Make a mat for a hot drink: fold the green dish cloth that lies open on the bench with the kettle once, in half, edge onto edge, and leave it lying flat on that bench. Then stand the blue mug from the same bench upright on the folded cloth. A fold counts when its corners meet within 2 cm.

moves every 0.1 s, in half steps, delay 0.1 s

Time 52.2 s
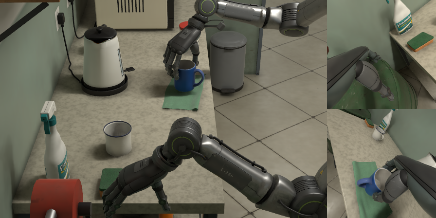C532 R511734693500600500422500437070t518511648i525599649m505598649r485591645l467594630e612693712 L476728505500600500600500498114t518513647i525376648m505376649r485375645l467377622e577711487

R503494492
hold
hold
hold
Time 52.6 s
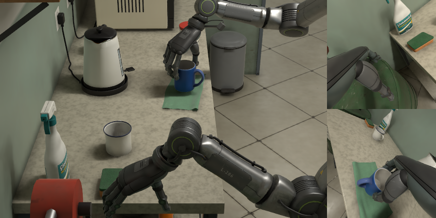C532 R511734693500600500422500437070t518511648i525599649m505598649r485591645l467594630e612693712 L476728505500600500600500498114t518513647i525376648m505376649r485375645l467377622e577711487

hold
R502502499
R502508499
R502512499
R504514498
R504512498
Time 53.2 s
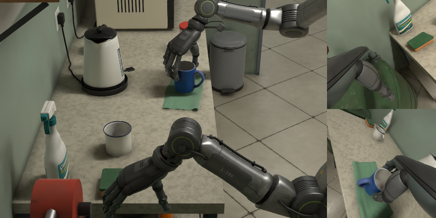C532 R511735693500600500422500437070t518511648i525599649m505598649r485591645l467594630e612694712 L476728505500600500600500498114t518513647i525376648m505376649r485375645l467377622e577711487

R504508498
hold
R501498497
hold
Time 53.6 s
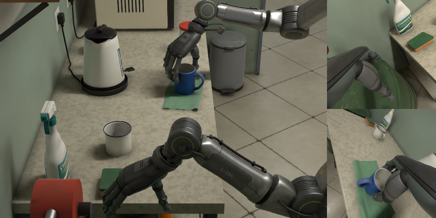C532 R511738693500600500422500437070t518511648i525599649m505598649r485591645l467594630e612695711 L476728505500600500600500498114t518513647i525376648m505376649r485375645l467377622e577711487

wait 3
R504496498t501515499i499491499m500494499
Rt499500500i500499500m500499500
Rt500499500i500501500m500501500r500501500l500501500
hold
Rt500501500i500501500m500501500r500502500l500502500
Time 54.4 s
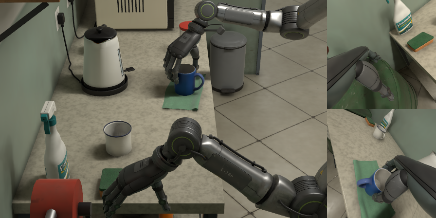C532 R511738693500600500422500437074t517508648i525600649m505599649r485592645l467594630e612695711 L476728505500600500600500498114t518513647i525376648m505376649r485375645l467377622e577711487

Rt501500500i500501500m500501500r500502500l500502500
Rt500496500i500505500m500505500r500506500l500506500
Rt500493500i500508500m500509500r500512500l500512500
Rt500490500i500510500m500510500r500517500l501512499
Rt500494500m500507500r500514500l501508498
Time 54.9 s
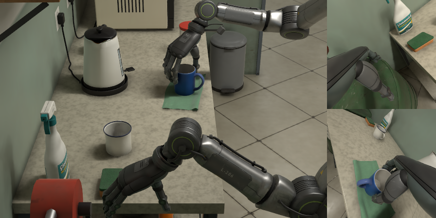C532 R511738693500600500422500437085t518504648i525607649m505606649r485601645l467605630e612695711 L476728505500600500600500498114t518513647i525376648m505376649r485375645l467377622e577711487

Ri500503500l500506498
hold
R501492497m500501500r500501500l499507498
R501482497
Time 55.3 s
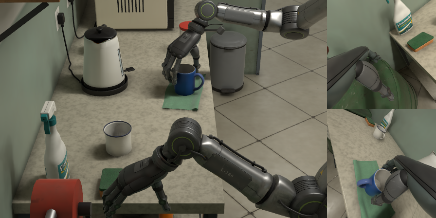C532 R511738693500600500422500437095t517499648i525612649m505611649r485612645l467611628e612695711 L476728505500600500600500498114t518513647i525376648m505376649r485375645l467377622e577711487

R501464497t500498500i500502500m500503500r500503500l500503499
R504442498
R504422495t500497500i500503500m500503500r500503500l500502499
R506412490
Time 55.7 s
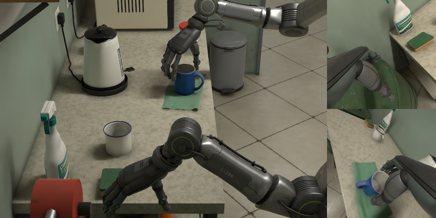C532 R511732693500600500422500437099t517497648i526613649m505614649r485615645l467615626e612693712 L476728505500600500600500498114t518513647i525376648m505376649r485375645l467377622e577711487

R509410478l500502499
R512414458l500501500
R518418439
R521420424
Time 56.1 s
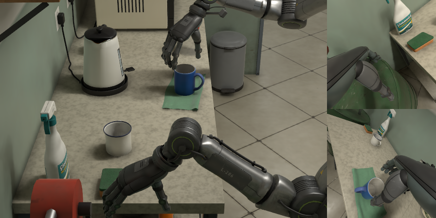C532 R512719689500600500422500437102t517496648i526615649m505615649r485616645l467617626e611687717 L476728505500600500600500498114t518513647i525376648m505376649r485375645l467377622e577711487

R522430425
R520444438
R514462457
hold
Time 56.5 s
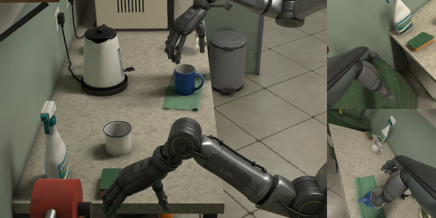C532 R515709678500600501422500437102t517496648i526615649m505615649r485616645l467615626e609686717 L476728505500600500600500498114t518513647i525376648m505376649r485375645l467377622e577711487

hold
hold
hold
hold
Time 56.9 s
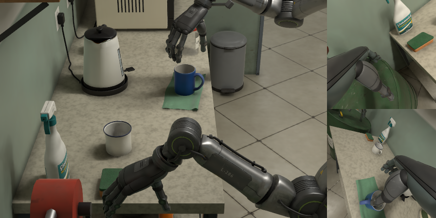C532 R515707677500600500422500437102t517496648i526615649m505615649r485616645l467615626e608686716 L476728505500600500600500498114t518513647i525376648m505376649r485375645l467377622e577711487

hold
hold
hold
hold
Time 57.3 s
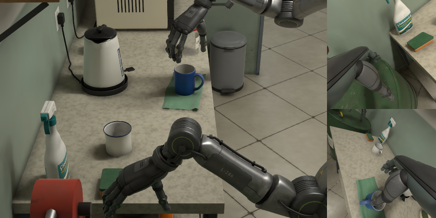C532 R515707676500600500422500437102t517496648i526615649m505615649r485616645l467615626e608686716 L476728505500600500600500498114t518513647i525376648m505376649r485375645l467377622e577711487

hold
hold
hold
hold
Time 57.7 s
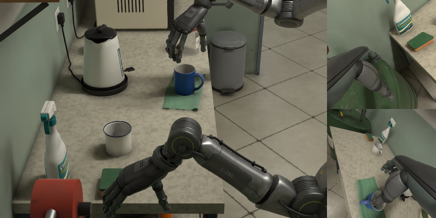C532 R515707676500600500422500437102t517496648i526615649m505615649r485616645l467615626e608686716 L476728505500600500600500498114t518513647i525376648m505376649r485375645l467377622e577711487

done
